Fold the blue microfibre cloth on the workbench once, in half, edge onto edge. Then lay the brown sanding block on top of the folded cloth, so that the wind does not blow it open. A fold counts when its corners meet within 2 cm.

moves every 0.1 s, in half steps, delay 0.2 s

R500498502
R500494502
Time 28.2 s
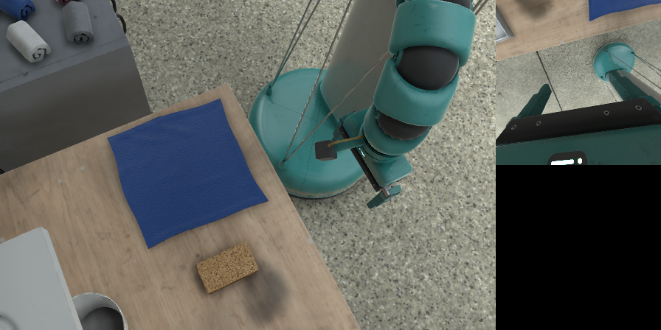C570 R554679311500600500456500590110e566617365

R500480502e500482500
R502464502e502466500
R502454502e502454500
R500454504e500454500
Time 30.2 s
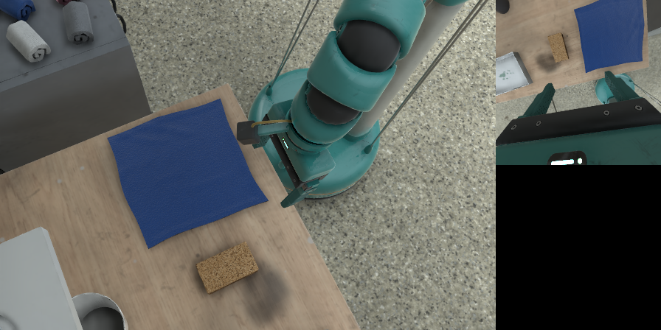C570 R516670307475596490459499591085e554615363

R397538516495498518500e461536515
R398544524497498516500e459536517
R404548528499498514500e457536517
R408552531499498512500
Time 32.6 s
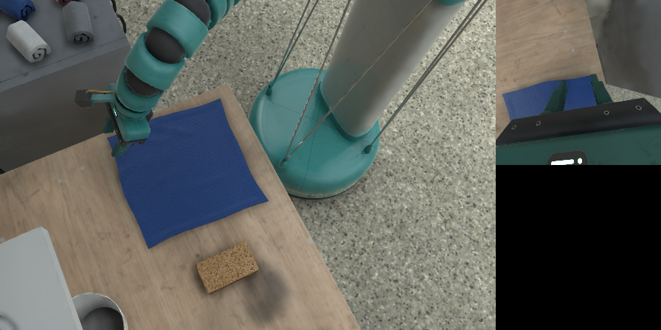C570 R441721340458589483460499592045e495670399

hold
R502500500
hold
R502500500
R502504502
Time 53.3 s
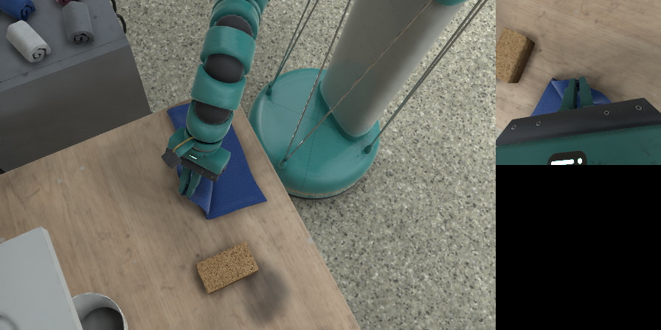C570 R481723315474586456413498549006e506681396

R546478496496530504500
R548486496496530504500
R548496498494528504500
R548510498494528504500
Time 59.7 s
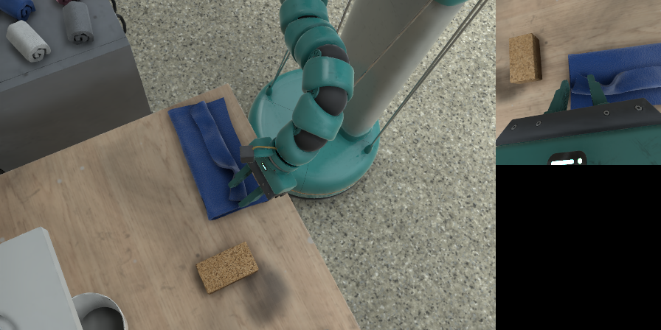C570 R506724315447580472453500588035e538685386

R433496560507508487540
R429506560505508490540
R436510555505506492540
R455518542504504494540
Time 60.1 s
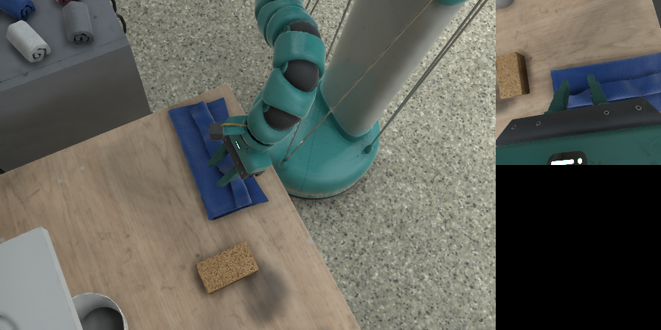C570 R494720325451584477458500591046e525682391

R472520526502502496535
R487514513502502498500
hold
R502500500
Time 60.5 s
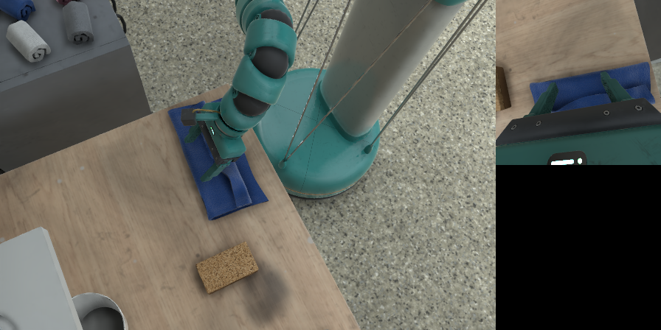C570 R485723333454587480460500592092e515684397

hold
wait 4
R504498502
hold
R502498500
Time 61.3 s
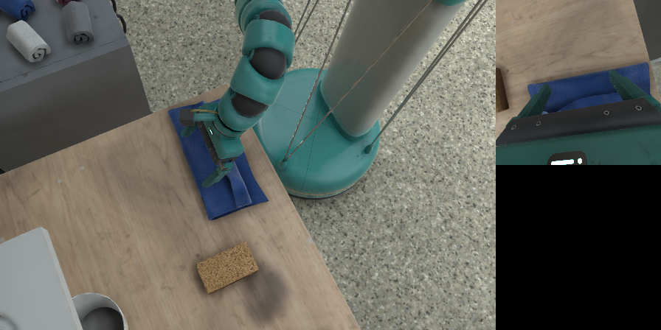C570 R485724333455587481460500592110e515684397

R502498500
hold
R502502500
R500520502
R504536504
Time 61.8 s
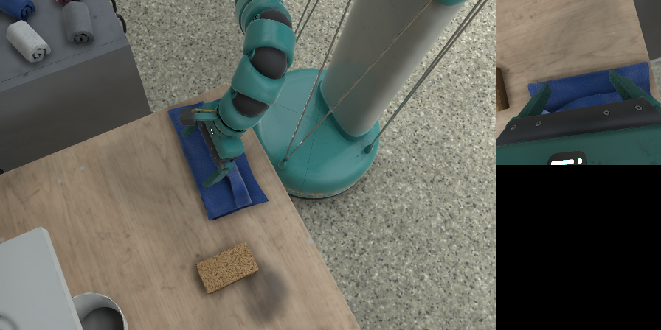C570 R485723333455587481460500592110e515684397

R521532510
R539516517
R550506522
R552504524500500502500e518510519
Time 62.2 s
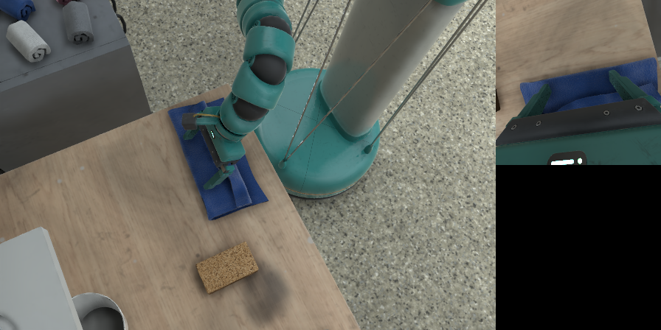C570 R486729334455587481460500592110e516688399

R552502522e509500517
R552496520e493476515
R542482519e477448510
R529466516e474434504
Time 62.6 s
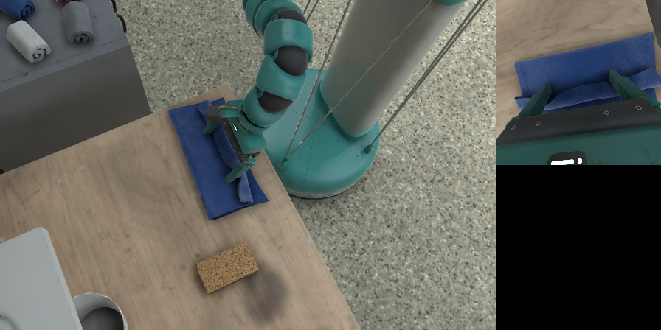C570 R497730338454586480460500592110e519690403

R517474509e484454501
hold
hold
hold
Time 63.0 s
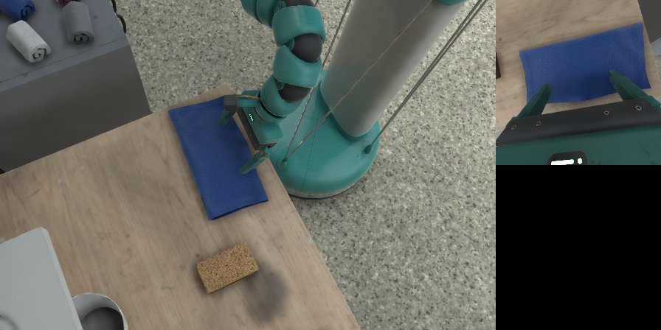C570 R504725341454586480460500592110e515679404

hold
R501480484498500500480
R501460464496498500500
R501454440494494500500e521484462
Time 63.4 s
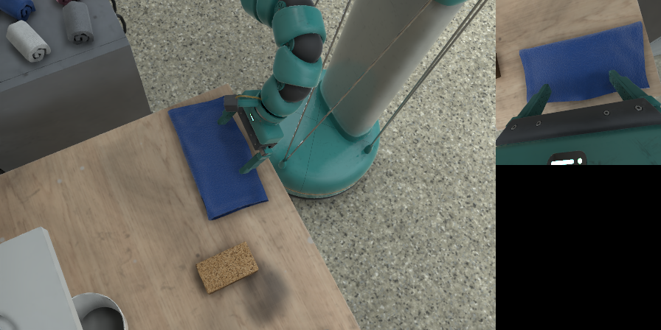C570 R504725341454586480460500592110e515679404

R502458422490492501500
R502470406486490501500
R500484400484488501500
R502490396482486503500
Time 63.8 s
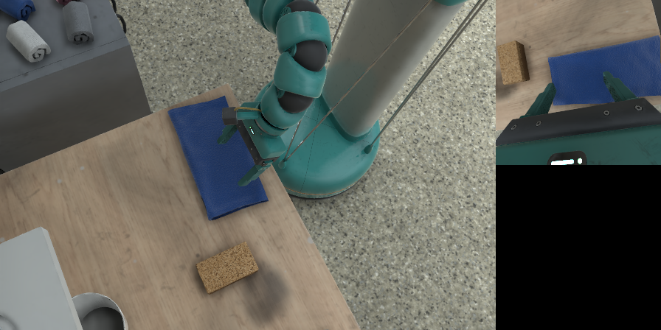C570 R503717327455586474457504590090e520675396

R502494396480486504500e548504450
R502494396480488504500e552500444
R500496398482490503500e547496442
R502498406486490501500e538486443
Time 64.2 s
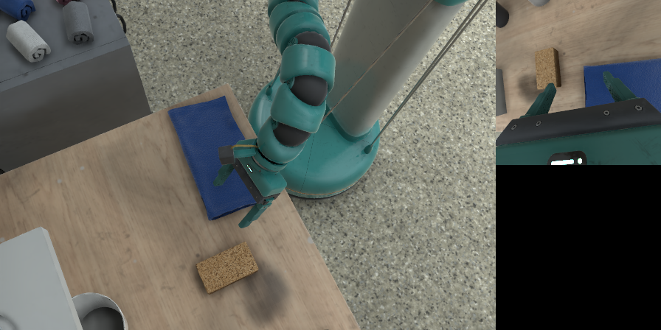C570 R503716304458582461449514585090e530674385

R501498416488492501500e528478444
R499500434e524468448
R500502452
R502500476496498502500
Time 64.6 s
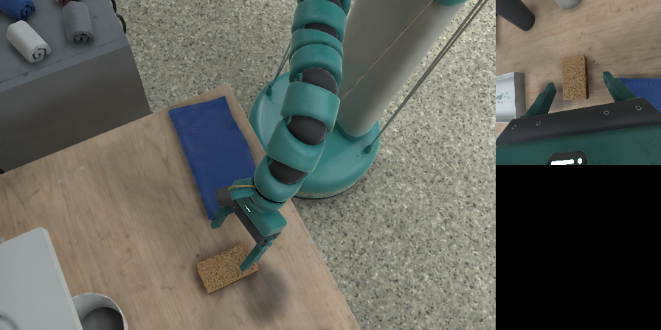C570 R503717284460579453444520581090e540669371

hold
hold
hold
hold
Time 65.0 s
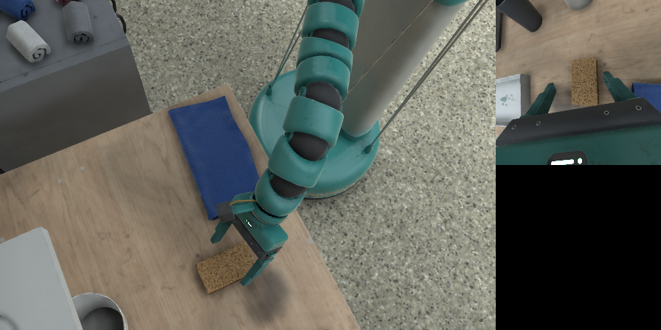C570 R503717279460577451443521580090e543664365

hold
R500498502
hold
R500498504
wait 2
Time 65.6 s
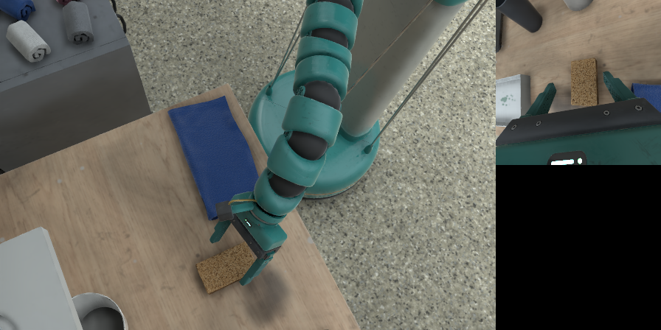C570 R503717280460577451443521580090e543665365

hold
R496514498
R490530495
R490540495
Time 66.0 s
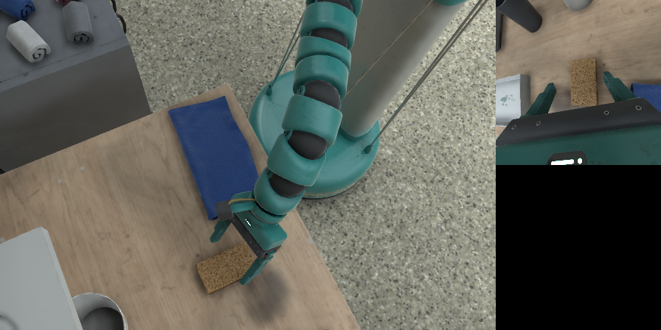C570 R503717280460577451443521580090e542665366

R498540496
R500534498
R500526500
R502514500
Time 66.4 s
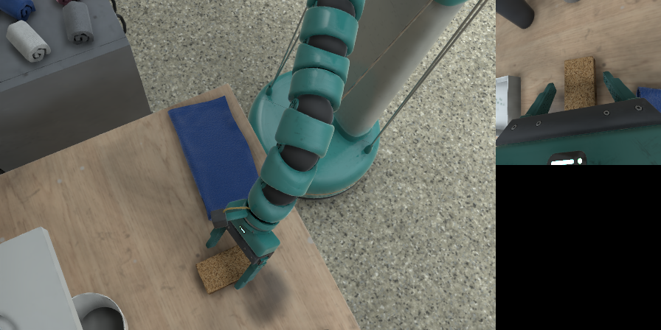C570 R501726278459577451443521580090e542664363

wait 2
R502498502500500500460
R502498502500500500460
R500496502500500500460
hold
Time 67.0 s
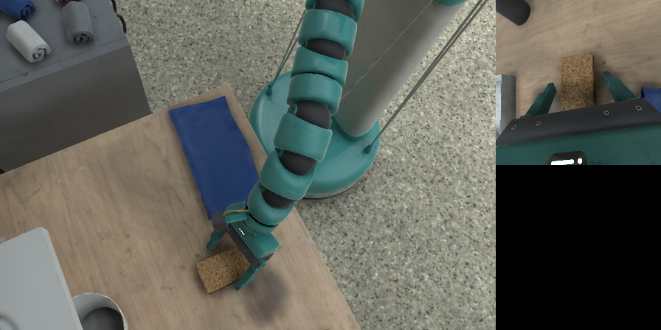C570 R501729278460577451443521580090e541665362

R502498502500500500466
hold
hold
R500498502
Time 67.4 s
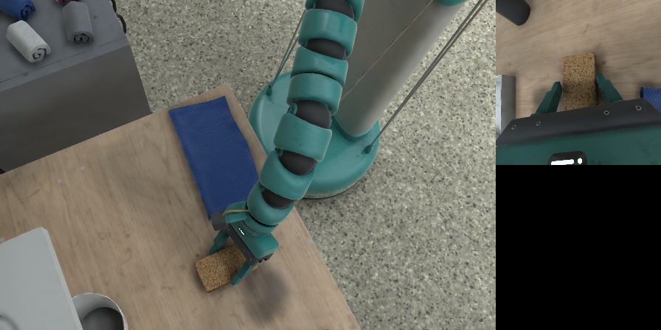C570 R501729278460577451443521580065e541665362

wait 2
R500480502500498502500e504490502
R500464504e507486509
R499448516e508492521
R499446532500502500500
R498462550
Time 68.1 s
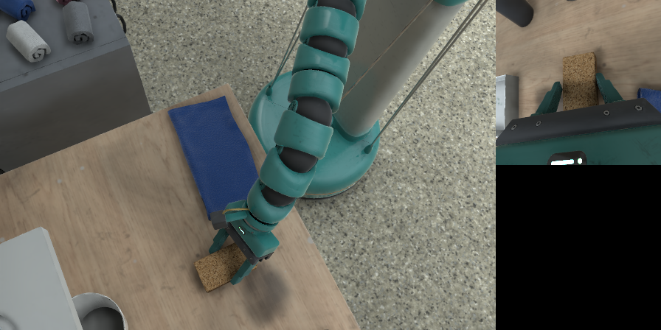C570 R501725278460577451442520579065e542663362

R497480558e485528557
R495490561500502500500e473526562
R495490559e461524559
R495498561500502500500
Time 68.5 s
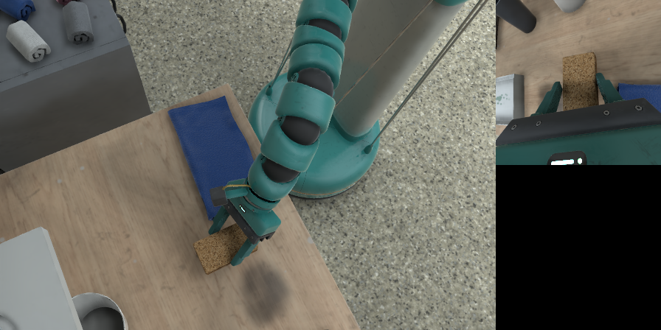C570 R500717287460577451443521579065e540668373

R495500561
R495502563502504500500
R495502567
R496500573
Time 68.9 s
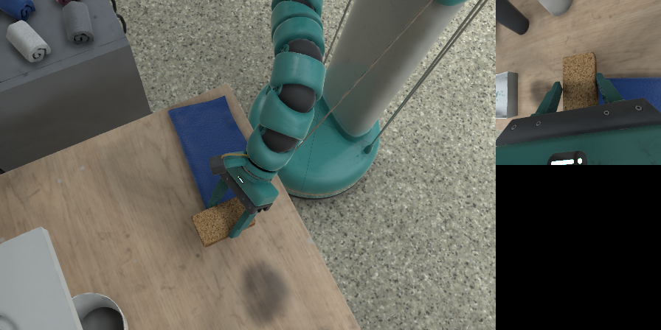C570 R499715300459576450443521580065e529673387

R496502579502502498500
R493502587502504498500
R491504589
R491514589e455532566
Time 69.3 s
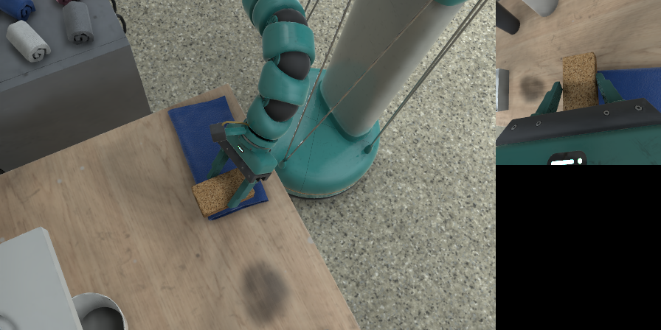C570 R499715315457576451444520581065e515674400

R492520581502502498500e475556560
R493532559e492558549
R493546535
R497544518
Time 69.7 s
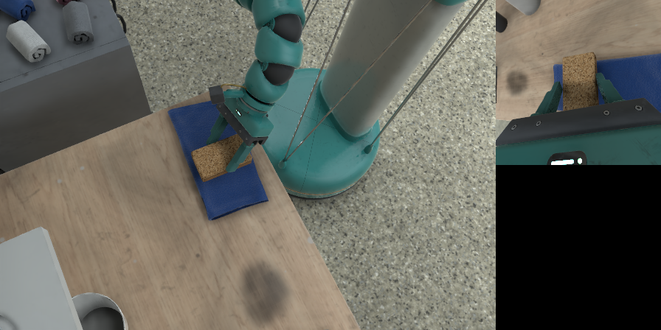C570 R497717333457577452445521581065e506680414

R500530506500502500500
R502514502
R502504500
hold
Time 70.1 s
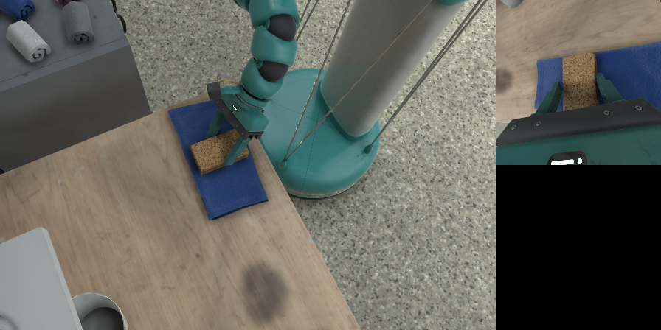C570 R496726338457577453446520582065e506687419

R502500500
hold
hold
hold
R504500500
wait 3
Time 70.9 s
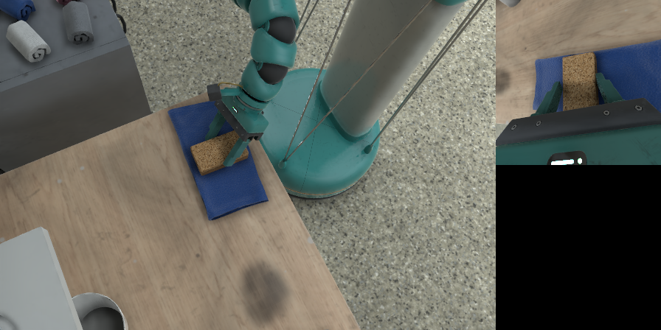C570 R496726338457577453446520582065e506688419

R502500500500500500520
hold
hold
hold
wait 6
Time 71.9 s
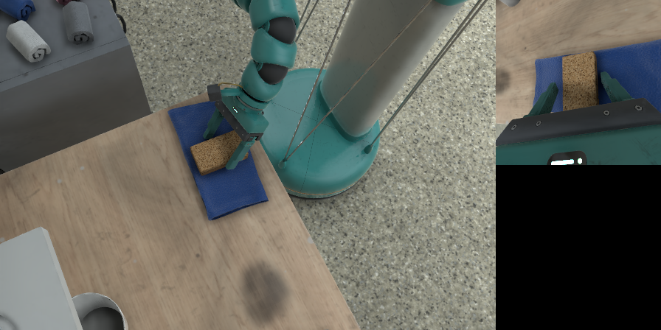C570 R496727338457577453446520582085e507688419

R502484500
R502458500
R502430500
R502408500
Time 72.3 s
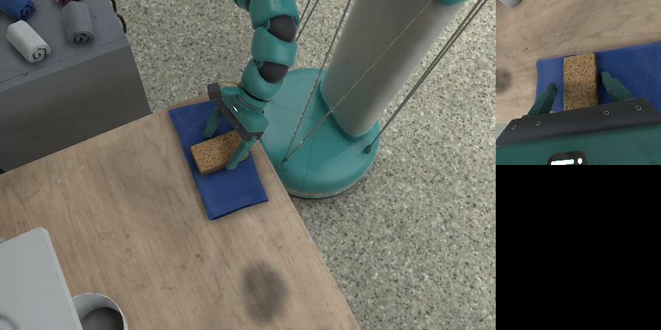C570 R496724338457577453446520582085e506687419

R502404498e484442475
R500414498e478432478
R502436498e485448483
R502470500e493476493
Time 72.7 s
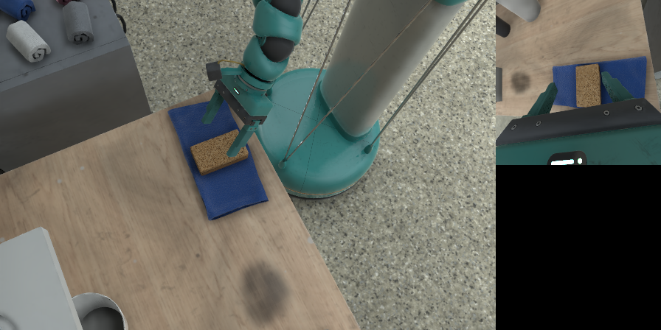C570 R496706338457577452446521582085e504678416

hold
R502498500
hold
hold
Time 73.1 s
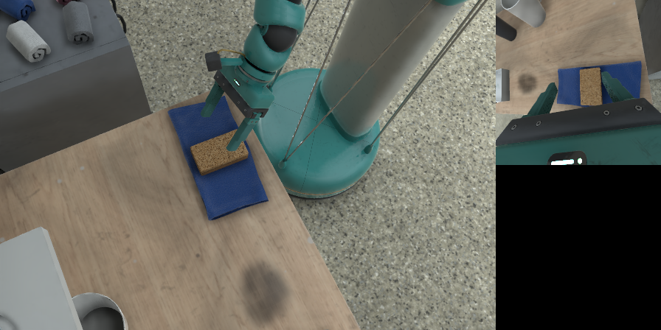C570 R496700338457577453446520582085e502672414

hold
hold
hold
hold
